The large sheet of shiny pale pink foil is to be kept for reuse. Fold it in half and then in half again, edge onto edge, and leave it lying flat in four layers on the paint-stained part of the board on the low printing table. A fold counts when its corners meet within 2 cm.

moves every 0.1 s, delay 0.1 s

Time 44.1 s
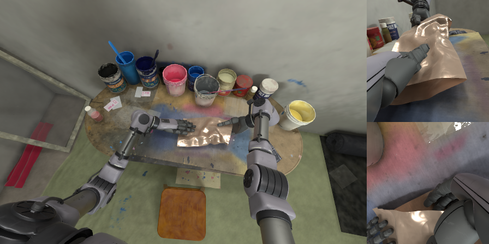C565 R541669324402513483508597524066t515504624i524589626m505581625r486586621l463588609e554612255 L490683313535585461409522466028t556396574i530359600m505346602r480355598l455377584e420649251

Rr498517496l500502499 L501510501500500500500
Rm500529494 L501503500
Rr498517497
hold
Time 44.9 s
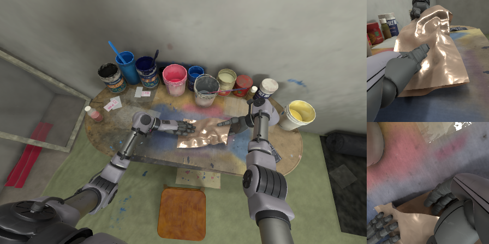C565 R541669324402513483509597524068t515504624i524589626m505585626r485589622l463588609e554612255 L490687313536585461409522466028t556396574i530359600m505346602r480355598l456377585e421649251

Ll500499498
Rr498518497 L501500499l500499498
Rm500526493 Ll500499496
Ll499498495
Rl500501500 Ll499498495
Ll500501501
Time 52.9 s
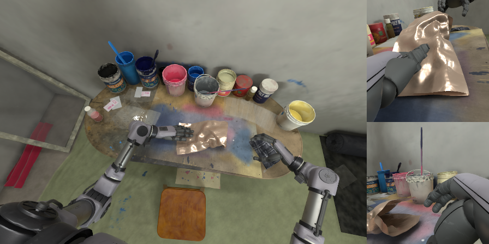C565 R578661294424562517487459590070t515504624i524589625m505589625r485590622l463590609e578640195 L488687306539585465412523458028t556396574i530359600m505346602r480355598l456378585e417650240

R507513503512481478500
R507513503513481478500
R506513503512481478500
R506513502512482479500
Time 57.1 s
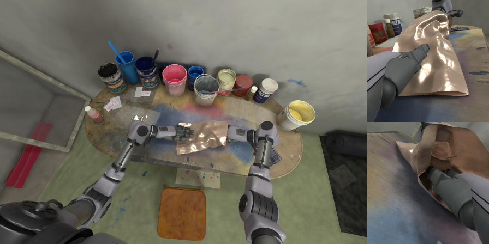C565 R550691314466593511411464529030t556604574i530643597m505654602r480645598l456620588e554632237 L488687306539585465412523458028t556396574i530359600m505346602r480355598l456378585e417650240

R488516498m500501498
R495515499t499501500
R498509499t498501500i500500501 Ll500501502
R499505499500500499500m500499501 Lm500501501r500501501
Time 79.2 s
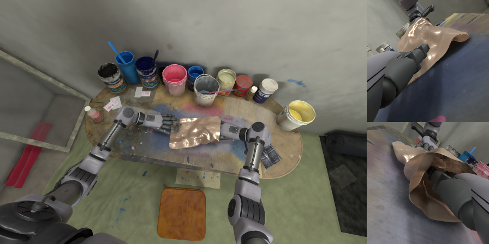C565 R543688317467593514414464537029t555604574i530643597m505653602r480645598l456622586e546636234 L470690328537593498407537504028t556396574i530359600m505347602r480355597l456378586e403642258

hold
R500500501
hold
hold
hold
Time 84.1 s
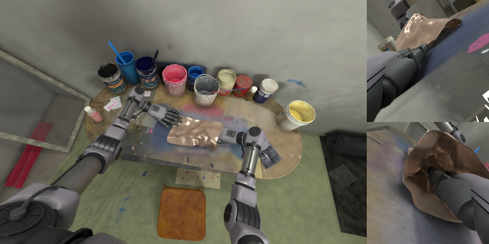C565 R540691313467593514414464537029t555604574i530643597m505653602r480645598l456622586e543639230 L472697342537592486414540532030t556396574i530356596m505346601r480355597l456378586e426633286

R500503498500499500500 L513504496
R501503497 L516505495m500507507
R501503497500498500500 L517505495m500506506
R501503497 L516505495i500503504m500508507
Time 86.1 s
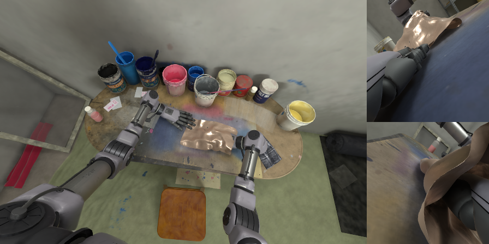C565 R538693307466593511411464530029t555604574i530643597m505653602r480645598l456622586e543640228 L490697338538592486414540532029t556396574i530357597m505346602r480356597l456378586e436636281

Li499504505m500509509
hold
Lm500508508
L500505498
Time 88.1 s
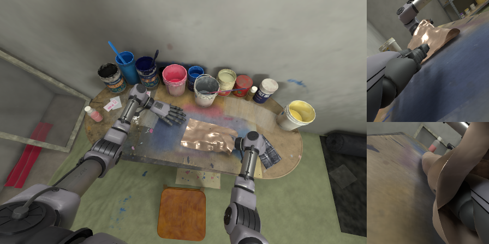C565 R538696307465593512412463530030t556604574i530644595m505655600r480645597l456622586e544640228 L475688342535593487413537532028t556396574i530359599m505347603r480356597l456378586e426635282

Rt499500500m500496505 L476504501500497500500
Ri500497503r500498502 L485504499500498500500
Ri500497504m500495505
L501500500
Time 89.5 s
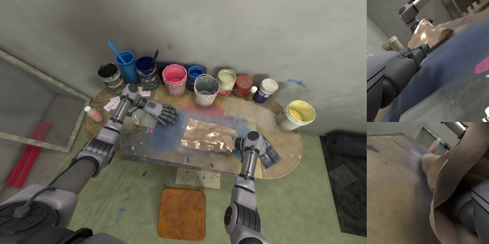C565 R538696307464593512412462529030t555604574i530643597m505654602r480644598l456622586e544640228 L468689343536593488412537530029t556396574i530357597m505347602r480356597l456378586e419635282

R500505498 L519499477500502500500
L521499476499502500500
R500505498m500494506r500500499 L521500478499502500500
L521504480
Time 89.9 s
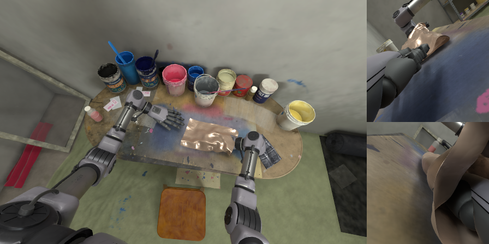C565 R538696307464592513412462529030t555604574i530644596m505654601r480645598l456622586e544640228 L476689334535593487413537532029t556396574i530357597m505347602r480356597l456378586e420640274

R499505498i499496504r500499501 L522509483
R500505498r500499501 L517516488
L509519494
Rm500493507 L502516499
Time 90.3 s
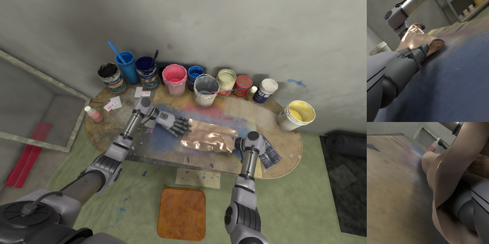C565 R538697307464592513412462529030t555604574i530644596m505654601r480645597l456622586e544640228 L484693327535593486413537532029t556396574i530357597m505347602r480356597l456378586e425644269

Ri499496505 L499509500
R500505498m500493508
Lr500500501
Lm500502502
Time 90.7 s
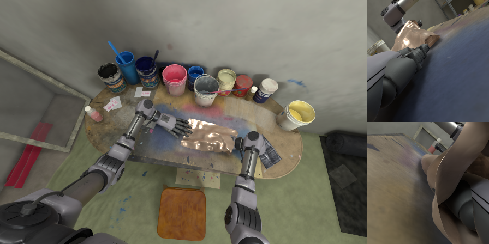C565 R538697307464592513412462529030t555604574i530644596m505654601r480645597l456622586e544640228 L485696327535592486413538532030t556396574i530356596m505345600r480355597l456378586e427644269

Ri499495505 Li500501502
Rm500492508 Lm500502503
Ri499495506 L499502498r500501501
Rm500492508 L498502496i500502502m500503503
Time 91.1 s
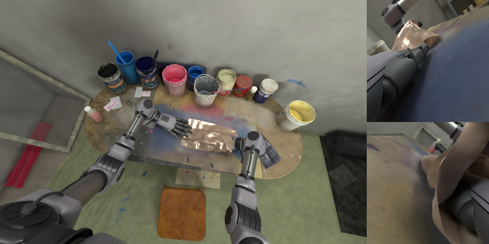C565 R538697307464592513412461529030t555604574i530643596m505654601r480645597l456622586e544640228 L485696327536592486413538532030t556396574i530356596m505345600r480355597l456378586e427644269

L498502494m500503503r500501502
L497502492m500503503
L496502491m500503504
Rm500492509 L496502491i500502502r500501500
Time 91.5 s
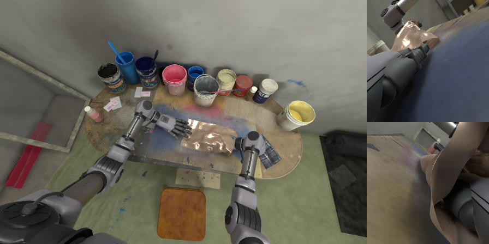C565 R538697307463592513412461529030t555604574i530644597m505654601r480645597l456622586e544640228 L485696325536592486413538532030t556396574i530356596m505346601r480355597l456378586e426644267

L496502491r500500499
L496502491m500504504r500501501
Rm500492508 L496502492r500501501
Ri499495505m500493508 Lm500504504r500501501
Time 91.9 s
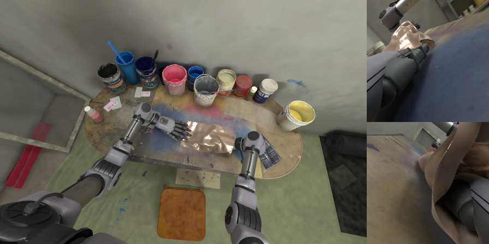C565 R538697307463592513412461529030t555604574i530643597m505654602r480645597l456622586e544640228 L484696322536592486413538532030t556396574i530357597m505346601r480355597l456378586e424645264

hold
Rm500492508
Rm500490509 Lm500504505
Ri499495505
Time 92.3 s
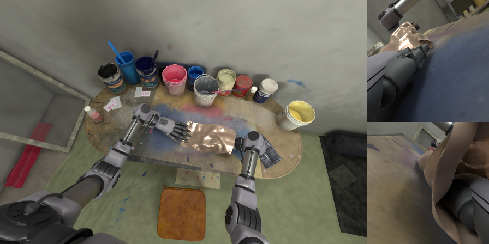C565 R538697307463592513412461529030t555604574i530643597m505654602r480644597l456622586e544640228 L483696321536592486413539532030t556396574i530357597m505346601r480356597l456378586e423645264

Rm500492508 L498502498
Ri499495505m500492508
hold
Lm500505505
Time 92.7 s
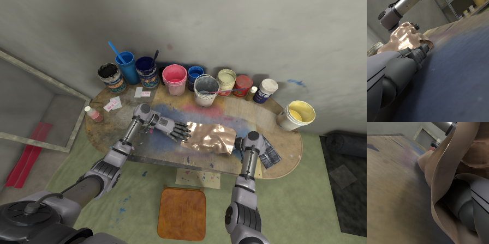C565 R538697307463592513412461529029t555604574i530643597m505654602r480644598l456622586e544640228 L483696321536592486413539532030t556396574i530357597m505346601r480356597l456378586e423645264

hold
hold
Li500502502
Rm500492509
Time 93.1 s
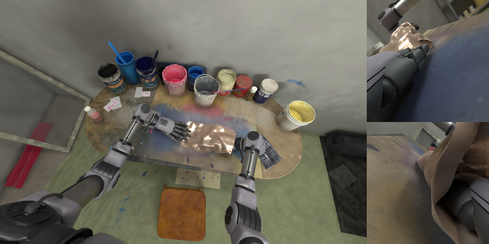C565 R538696307463592513412461529029t555604574i530643597m505654601r480644598l456622586e544640228 L483696321536592486413539532029t556396574i530357597m505346601r480356597l456378586e423645264

Rr500501500
R501502497498500497500 L498504498
R501498497 L498506498i500501502
R502495497499499497500m500492508r500500499
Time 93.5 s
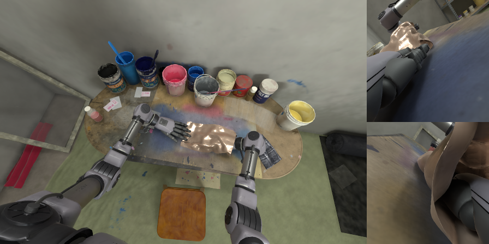C565 R538696307464592512412462529028t555604574i530642598m505653603r480645597l456622586e544640228 L483696321536592486414539532030t556396574i530357596m505346601r480355597l456378586e423645264

R504494495499498497500i500498503r500501498 Lm500506507r500500501
R505496493499497498500i500501500m500495504r500500499 Lr500501501
R504498490499497499500i500504496m500498501r500500501 L498504498
R504500489499496500500m500500499 Li499503503m500507508r500502501
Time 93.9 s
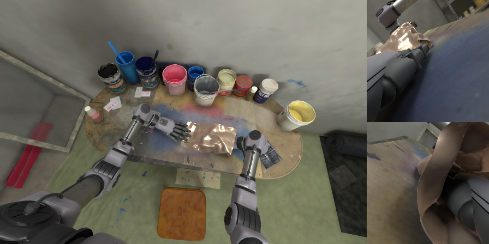C565 R540694305465593511410464526025t555604574i530640601m505647608r480645596l456622586e544640228 L483697321537592486414539532030t556396574i530356596m505345601r480355597l456378586e423645264

R504501489500496500500m500502498 Lr500501502
R504500490500497500500i500501498m500502498 Li499504504r500501502
R504500489500498500500t501500500m500504497r500501499 Lm500508508
R504501490500498500500m500504496r500501498
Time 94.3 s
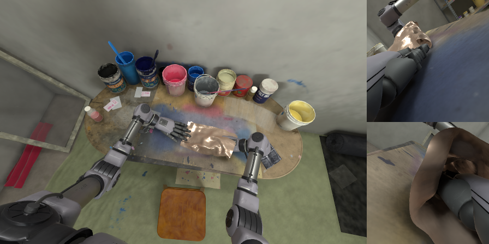C565 R541694301465593509409464522027t554604574i530642597m505649606r480645598l456622586e545641226 L483697321537592486414540532030t556396574i530356596m505345601r480355597l456378586e423645264

R504501490500498500500 Lm500508508r500502502
R502501493m500502498 Lm500508508
Rt503499500r500501498
hold
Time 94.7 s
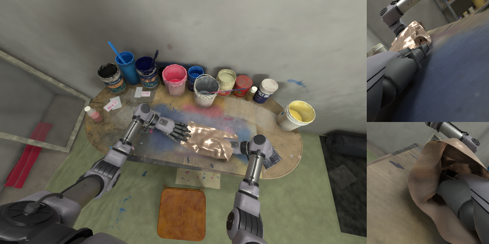C565 R543694298465593508409464520028t553605574i530643597m505653602r480643600l456622586e546642224 L484697321537592486414540532030t556396574i530357597m505346601r480355597l456378586e423645264

Rt504499500
Rr500502497 Lm500508509
Rt504498500 Lr500502502
Rt502499500
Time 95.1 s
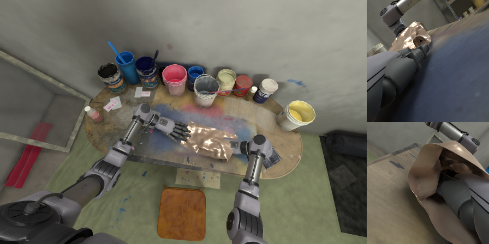C565 R543694298465593508409464520029t555604574i530643597m505654602r480642601l456622586e546642224 L484697321537592486414540532030t556396574i530357597m505346601r480355597l456378586e423645264

Rt504499500 Lm500509509
hold
hold
Rt503499500
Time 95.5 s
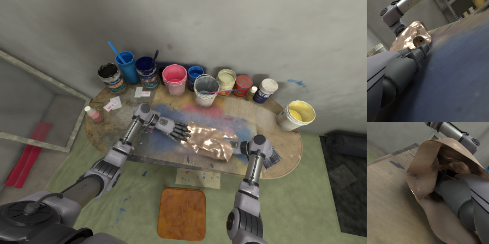C565 R543694298465593508409464520029t557604574i530643597m505654602r480642601l456622586e546642224 L484697321537592486414540532029t556396574i530357597m505346602r480356598l456378586e423645264

Rt502499500
hold
Rt502499500 Lm500509509
Rt501500500
hold
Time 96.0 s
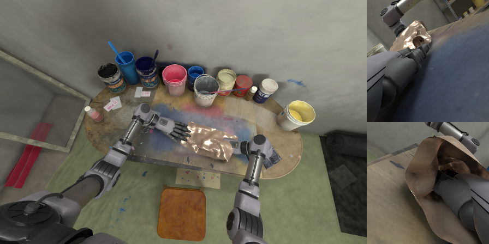C565 R543694298465593508409464520030t557603574i530643597m505654602r480642601l456622586e546642224 L484697321537592486414540532029t556396574i530357597m505346602r480356598l456378586e423645264

Lr500501501
Rt502499500
Rt501500500
hold
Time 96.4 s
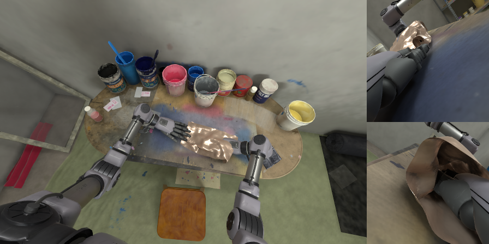C565 R543694298465593508409464520030t557604574i530643597m505654602r480642601l456622586e546642224 L484697321537592486414540532029t556396574i530357597m505346602r480356598l456378586e423645264

Rt499500500
R502500497 L498506498
R506501494t497501500 L498507498m500510510
R509501491499500499500t496502500 L498507498m500510510
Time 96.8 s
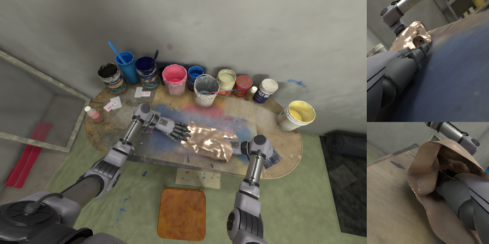C565 R543694298465593508409464520029t556604574i530643597m505654602r480642601l456622586e546642223 L484697321538592486414540532030t556396574i530357597m505346601r480355597l456378586e423645264

R511501489t499501500
R510501489t502499500r500503496 Li499503504
R510501489500501500500t502499500
R510501490t504498500r500503497 Li499504505m500511511
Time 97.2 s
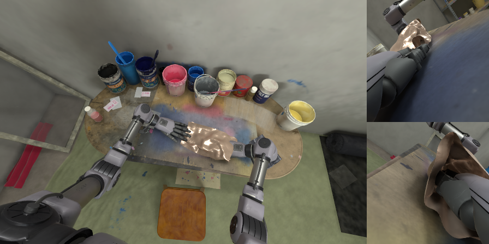C565 R548694294466594507409465521028t552605574i530643597m505654602r480642601l456622586e548643221 L484697321538591486415541532030t556396574i530356596m505346601r480355597l456378586e423645264

R511500490500501499500t505498500 Lr500502503
R511500491t506498500r500503497
R510500490r500502497 Lm500512512
R510500490500501500500t505498500
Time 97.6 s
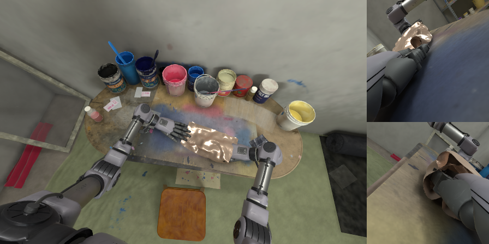C565 R552694291467594508409466522029t555604574i530643597m505654601r480645598l456622586e551644217 L484697321538591486415541532030t556396574i530356596m505346601r480355597l456378586e423645264

R511500490500501499500m500499501
R510500490500501499500r500501498
R510499491 Li499505505
R510501490500501500500 Lm500512512r500503502
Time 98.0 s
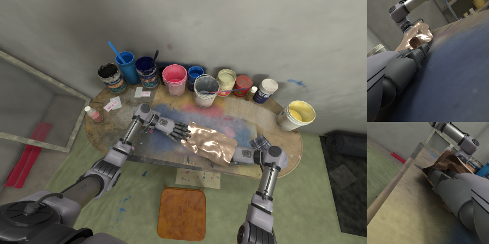C565 R557694287468594508409467524030t557603574i530643597m505653602r480643600l456622586e554645213 L484697321538591486415541532030t556396574i530356597m505346601r480355597l456378586e423645264

R510503491500502500500t501500500
R509506491 Lm500512512
R507508493500501500500t499500500
R505508494500501499500t499501500r500503496 Lm500512512
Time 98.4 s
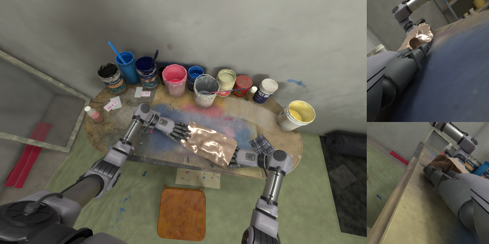C565 R561695284468594509409467526031t558603574i530643596m505655601r480644599l456622586e557645210 L484697321538591486415541532029t556396574i530357597m505346602r480356597l456378586e423645264

Rr500502497
Rt499501500i500499503m500497503r500502497
Rr500502496 Lr500501502
Rt499500500i500498503m500496504r500501496
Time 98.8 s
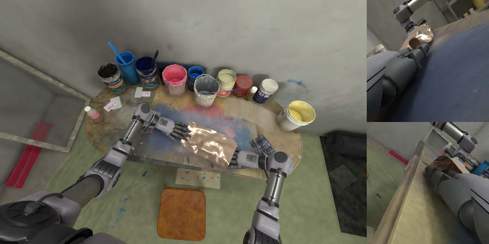C565 R561696283468594510410467527031t556604574i530645595m505655599r480646596l456622586e558645209 L484697321538591486415541533030t556396574i530357597m505346602r480356597l456378586e423645264

Rt501500500i500497503r500502495 Lm500513512
Rt499500500r500501497
Ri500497504r500498503
Rt499500500i499496504r500498504 Li499504505
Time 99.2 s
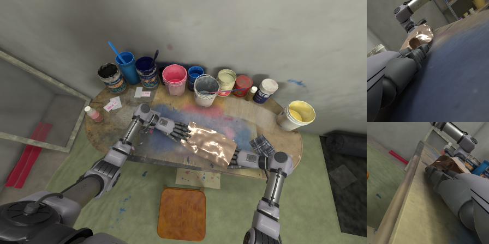C565 R561696283468594510410467527031t555604574i530645595m505655599r479648592l456622586e558645209 L484697321538591486415541532029t556396574i530357597m505346602r480356598l456378586e423645264

Ri499496505m500496505r500498504
Rt501500500m500495506r500499502
Ri499496505m500496505
Ri499495505m500495506r500498502 Lm500513513
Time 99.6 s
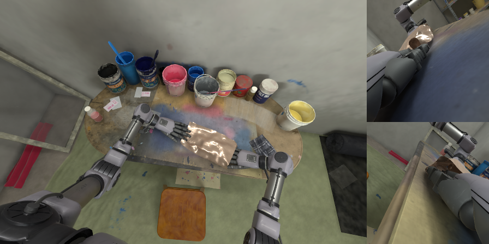C565 R562696283468594510410466527031t555604574i530644596m505655600r480646596l456622586e558645209 L484697321538591486415541533029t556396574i530357597m505346602r480356598l456378586e423645264

Rm500495507
Ri499495505
hold
R500505499m500494506
